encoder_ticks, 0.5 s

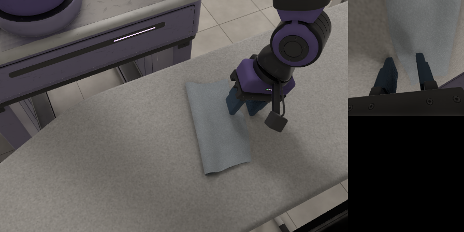R joints -57 45 -21 117 9 35 49, 623 218 909, -9 -29 -95, -29 -91 30, 34. Camera 885 -75 1468, -45 24 -86, 44 90 2
1398,2563,1805,3375,2155,2451,2604,34

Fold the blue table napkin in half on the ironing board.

1403,2446,1804,3395,2157,2475,2587,94
